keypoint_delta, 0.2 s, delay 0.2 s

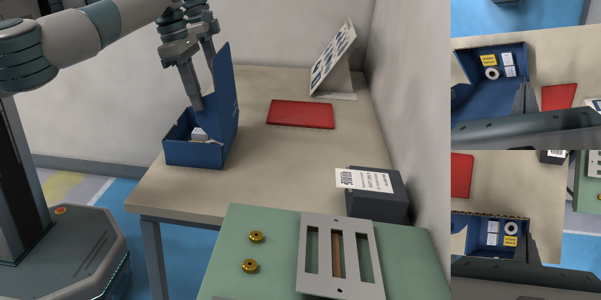R -70 354 843, 27 96 -6, -25 1 -97, 2. L -27 352 1048, 26 96 -4, 16 0 99, 2. Base. Camera 1313, 0 50 87, 100 1 0

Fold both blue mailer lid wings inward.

R488505504514496502511497494 L487505503514496501513496492
